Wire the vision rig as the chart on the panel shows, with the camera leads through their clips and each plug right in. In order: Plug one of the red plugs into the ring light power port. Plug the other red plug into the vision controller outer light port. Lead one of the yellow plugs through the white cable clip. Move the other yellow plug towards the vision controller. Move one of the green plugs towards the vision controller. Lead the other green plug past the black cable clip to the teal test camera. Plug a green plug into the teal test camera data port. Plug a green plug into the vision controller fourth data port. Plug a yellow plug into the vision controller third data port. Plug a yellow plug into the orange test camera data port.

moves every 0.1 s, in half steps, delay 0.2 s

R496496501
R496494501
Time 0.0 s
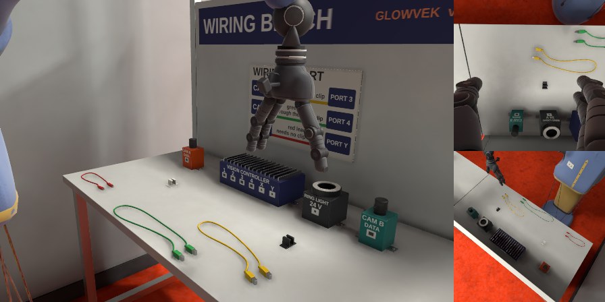C517 R530556431500600500439500579153t500408677i515590678m485590678e482438337

R496486501e504494499
R498474499e504482499
R496464501e504470499
R496456501e502466499
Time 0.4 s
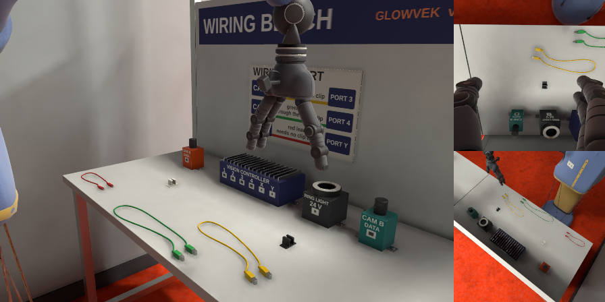C517 R531553431500600500439500579153t500408677i515590678m485590678e482435337

R496446501e499462498
R496446501e499462498
R496454501e502464499
R496460499e504466501
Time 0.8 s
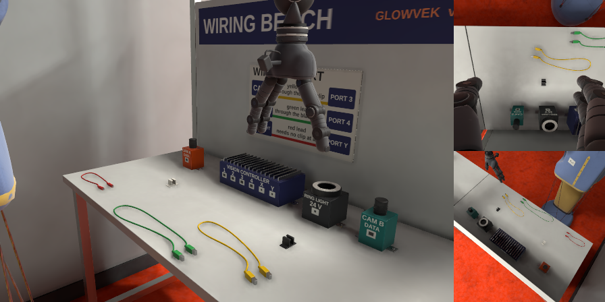C517 R530543431500600500439500579153t500408677i515590678m485590678e481426337

R498460499e504466499
R496460501e504466499
R496456501e504466499
R496456501e504464499
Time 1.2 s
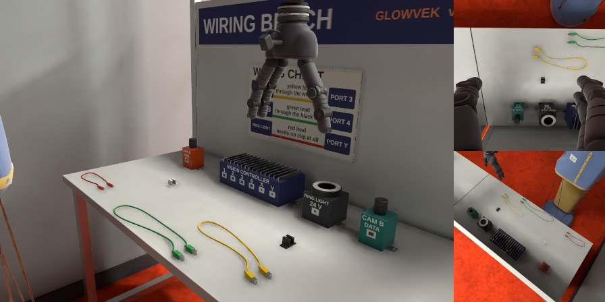C517 R531535430500600500439500579153t500408677i515590678m485590678e481417337

R496456501e504464499
R496456501e504464499
R496454501e502464499
R496458501e502466499
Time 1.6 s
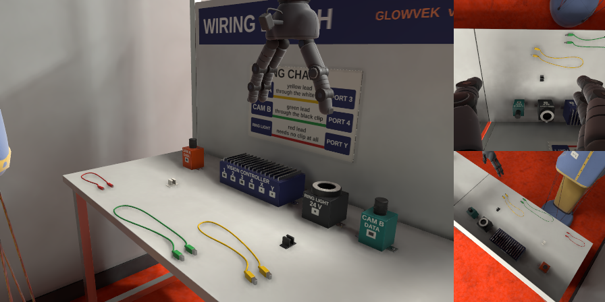C517 R531526431500600500439500579153t500408677i515590678m485590678e481408337

R496462499e504468499
R496458499e504466499
R496456501e504464499
R496456501e504464499
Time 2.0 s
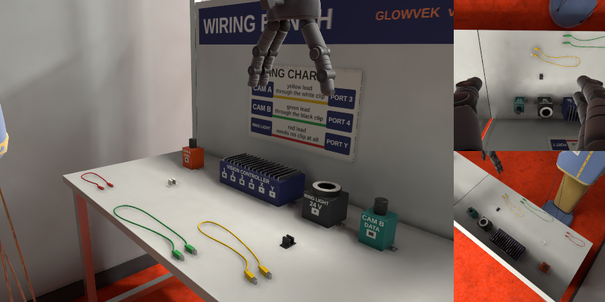C517 R531517430500600500439500579153t500408677i515590678m485590678e481400337

R496456501e504464499
R496458501e504466499
R496464501e506468498
R496474501e508476500
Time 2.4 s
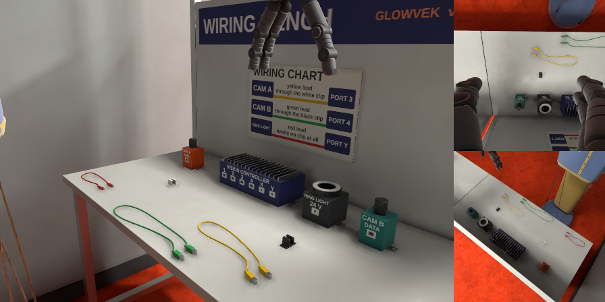C517 R531509431500600500439500579153t500408677i515590678m485590678e481391337

R496484501e506488498
hold
hold
B500501500
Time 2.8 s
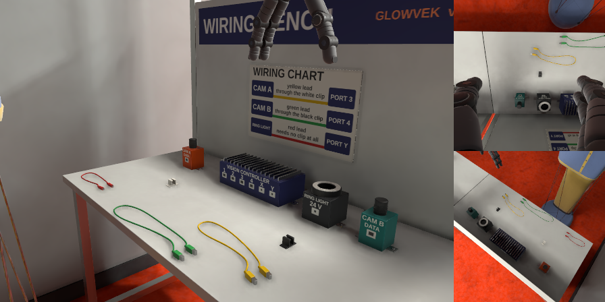C517 R531506431499600500439500579153t500408677i515590678m485590678e482387337

R496496499 B499506500
B498514501
B496523502
B494533502
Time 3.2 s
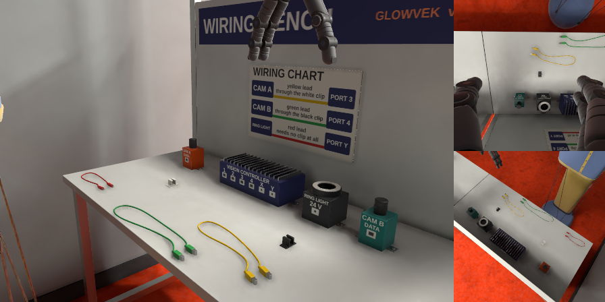C517 R529506432499600500438499579153t500408677i515590678m485590678e480387340

B493541503
B492549504
B490556504
B489560504
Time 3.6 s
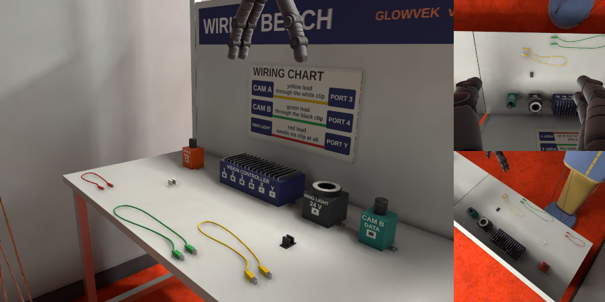C517 R515505446500600500438500578153t500408677i515590678m485590678e468387353

B489564504
B489567505
B488569505
B488568505
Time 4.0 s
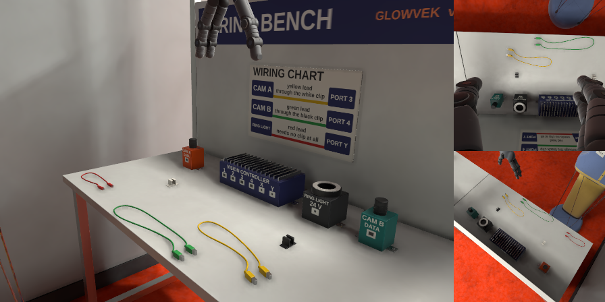C517 R495505467500600500437500577153t500408677i515590678m485590678e448387373

B489566505
B489563504
R499498498 B490559504
B491553504
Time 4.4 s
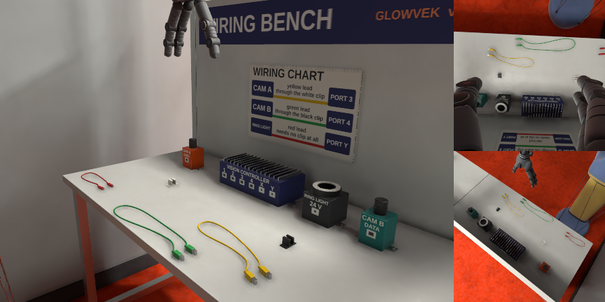C517 R473505489500600500436500577153t500408677i515590678m485590678e428387394

B492546503
B493538503
B495530502
B497520501
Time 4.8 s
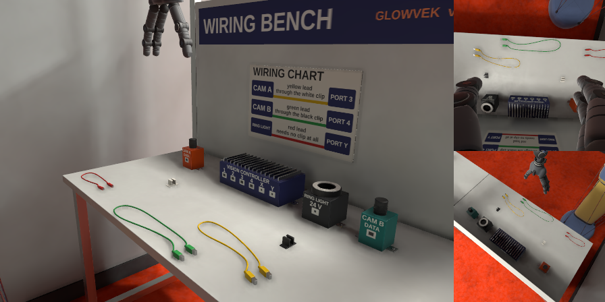C517 R457505504500600500435500576153t500408677i515590678m485590678e413387408

B498510501
hold
hold
hold
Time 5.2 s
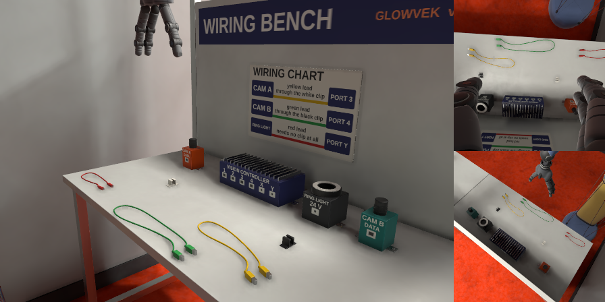C517 R453505508500600500435500576153t500408677i515590678m485590678e409387412

hold
hold
hold
hold
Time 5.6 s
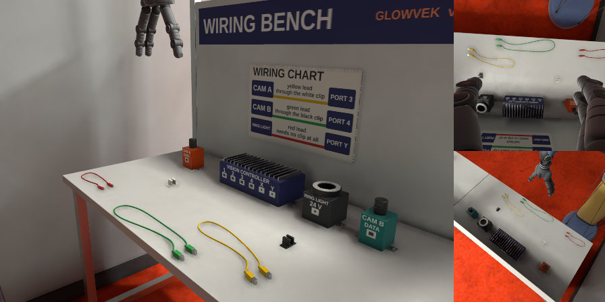C517 R453505508500600500435500576153t500408677i515590678m485590678e409387413

hold
R498498499
hold
hold
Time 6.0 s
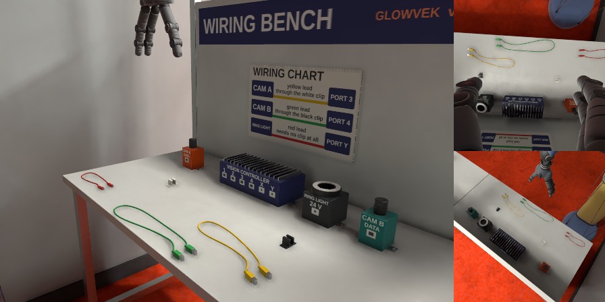C517 R453505508500600500435500576153t500408677i515590678m485590678e409387413

hold
hold
hold
hold
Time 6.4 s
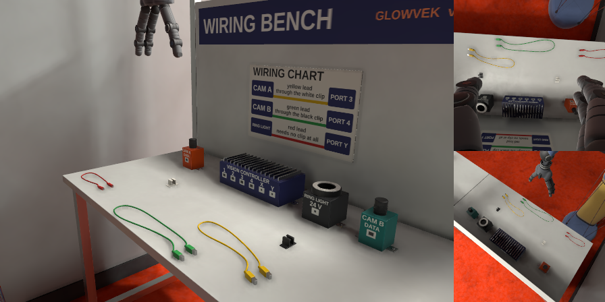C517 R453505508500600500435500576153t500408677i515590678m485590678e409387413

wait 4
R496496499
R497498497500502500500
R498498494
R500498492502504499500
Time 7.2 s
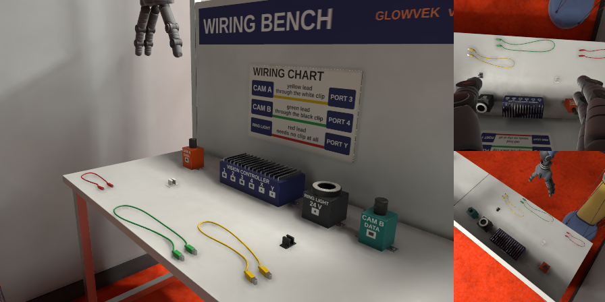C517 R453505508499600500435500576153t500408677i515590678m485590678e409387412

R500500487502506499500
R500502485500506500500e498508486
R501500483500506500500e497504488
R501500483502508499500e497510482
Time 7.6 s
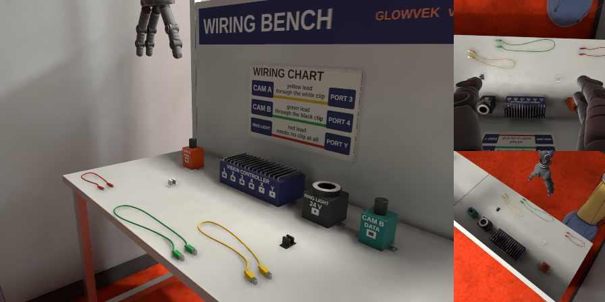C517 R454506505499600501438499578153t500408677i515590678m485590678e408389410

R503502480502510499500e497514476
R502506477502510499500e497516476
R503506474502512499500e495518474
R502506472502512499500e494518473
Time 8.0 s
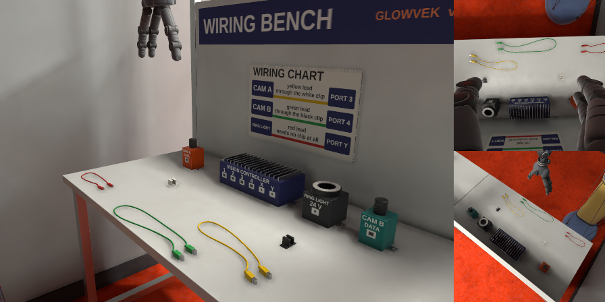C517 R455507501499600502443498582153t500408677i515590678m485590678e407390405

R502508472502512501500e495520470
R502510472504514501500e495524468
R502512470502514501500e495526470
R499514469502514501500e492526467
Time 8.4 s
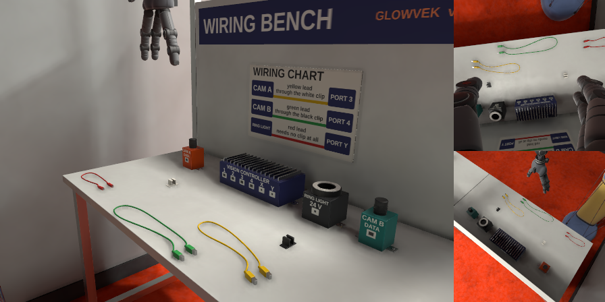C517 R456510495499600505452495587153t500408677i515590678m485590678e405394398

R499516469504516501500e492528465
R499518469504518501500e492532465
R497520470505516503500e494536466
R497524470505516503500e492534467
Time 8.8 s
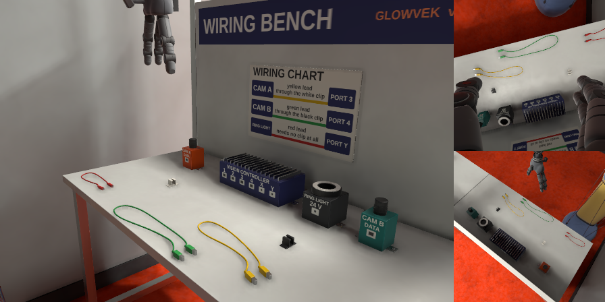C517 R457514488499600508463492592153t500408677i515590678m485590678e403399391

R496526472505518503500
R494528473503518503500
R493532475504518505500e497544470
R491534478506518505500e492544465
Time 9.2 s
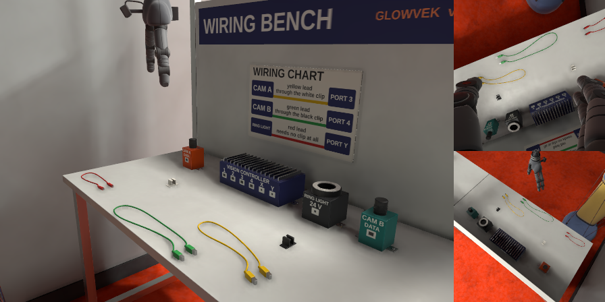C517 R457520482497599512475488596153t500408677i515590678m485590678e401408383

R490536480506518505500e492546467
R487538483506520507500
R485542486504520507500
R485544490504518507500
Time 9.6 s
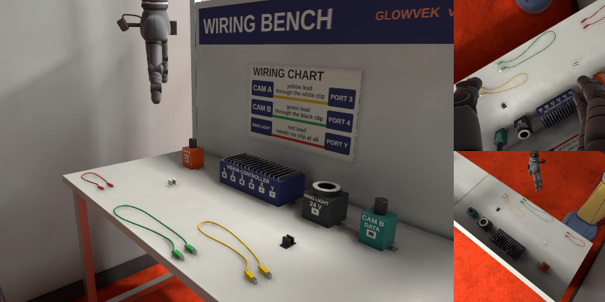C517 R456529478495598517490482598153t500408677i515590678m485590678e399417375

R482546495506518507500
R480548497506518507500e497562476
R478548502505518509500e500562479
R475550507505516509500e504568486
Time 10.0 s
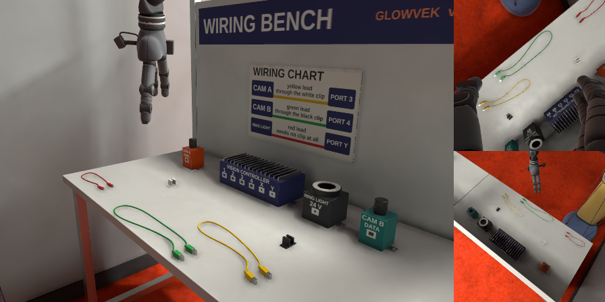C517 R453539476492597522505478597153t500408677i515590678m485590678e398429370

R474552512505516509500e505570490
R472552517503516510500e505562490
R471550521503516510500e507562496
R468552526503516510500e508566498
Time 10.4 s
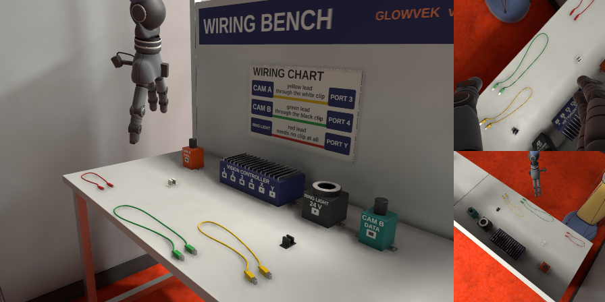C517 R448551478488596527518476595153t500408677i515590678m485590678e399443367

R465552531501516510500e511566503
R464550533501514510500e514562504
R463550538501512510500
R463546544501512510500
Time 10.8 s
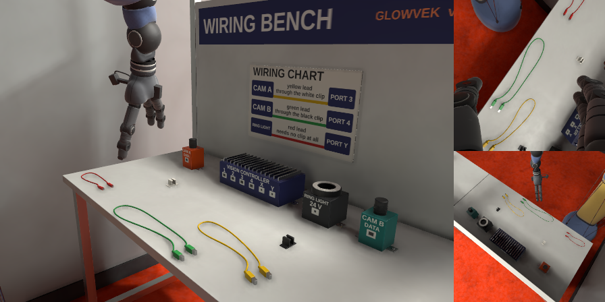C517 R441563485483594529531477592153t500408677i515590678m485590678e401458368

R458548548501512510500
R460542549501512510500e516550518
R457540552501510510500e520548525
R453540560499510511500e524552533
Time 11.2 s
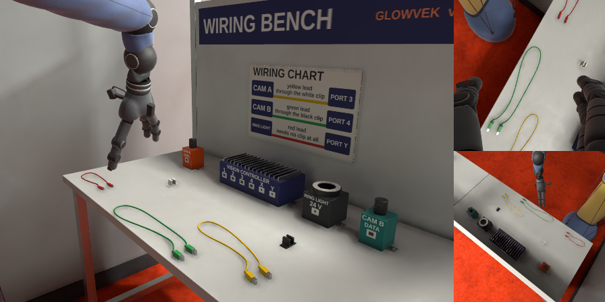C517 R433573494479592532541479589153t500408677i515590678m485590678e405471372

R453540562498508509500e525554536
R457534558498506507500e526544538
R453530560498506507500e526538540
R453526562498506507500e527536544
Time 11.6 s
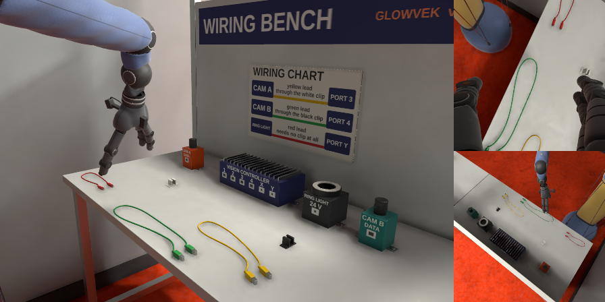C517 R424582507474591532548483586153t500408677i515590678m485590678e411482380

R455524559496506507500e528534546
R455520559496504507500e526536547
R455518559497504505500e527528550
R455518559495504504500e527526550
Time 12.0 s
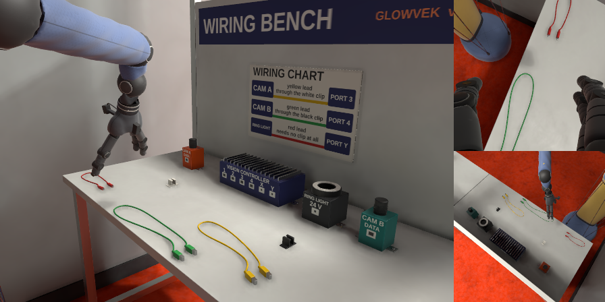C517 R415588520470591530552488585153t500408677i515590678m485590678e417490390

R456514557495502504500e528520554
R457512552494502502500e528514554
R459510552494502502500e528508554
R458508550494500502500e527510557
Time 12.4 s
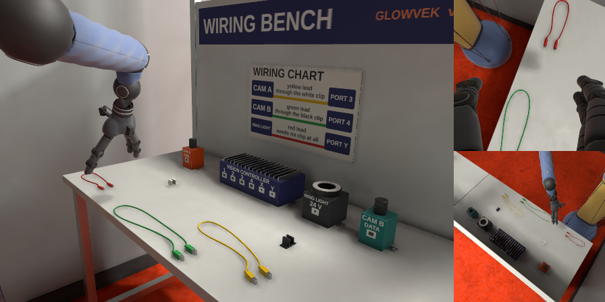C517 R406592532469591528554493584153t500408677i515590678m485590678e424495403

R462506547494500500500e527504557
R462506542493500498500e524504555
R464504540493500498500e524498555
R465504537493500498500e524492555
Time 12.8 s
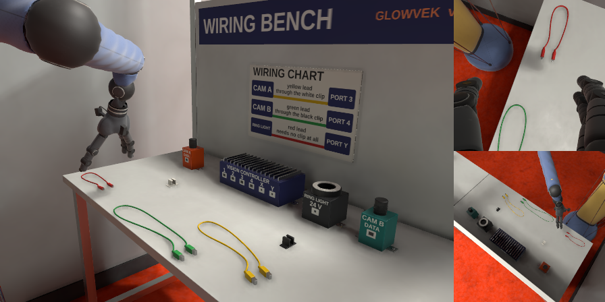C517 R398594542469592523555497584153t500408677i515590678m485590678e430497416

R468502534493502496500e523490556
R472500531493502496500e520490555
R475500528493500496500e520486555
R478500525494500493500e519482557
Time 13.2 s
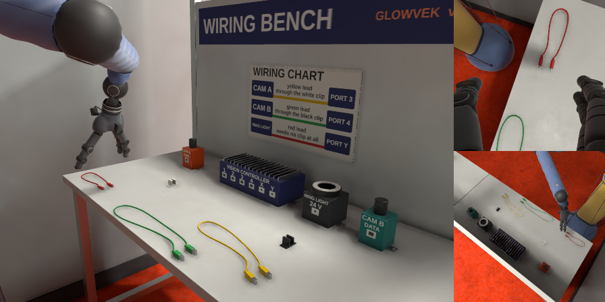C517 R391595549471594519555501583153t500408677i515590678m485590678e435495430

R480500523494500493500e517480551
R481498520494500493500e515480552
R483498520494500493500e515478550
R486498517493500492500e514476548
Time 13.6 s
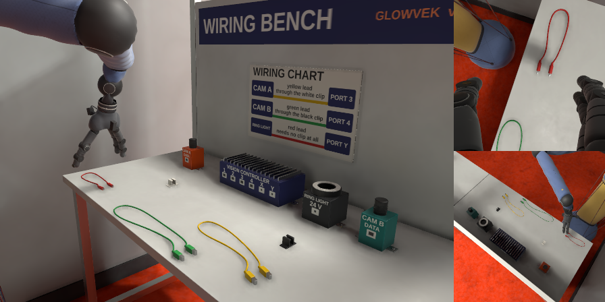C517 R388596554475596514555502583153t500408677i515590678m485590678e439491442

R487498514493500492500e513472546
R491498511493502492500e510476543
R493496510493502492500e510474541
R494496508493500492500e509472539
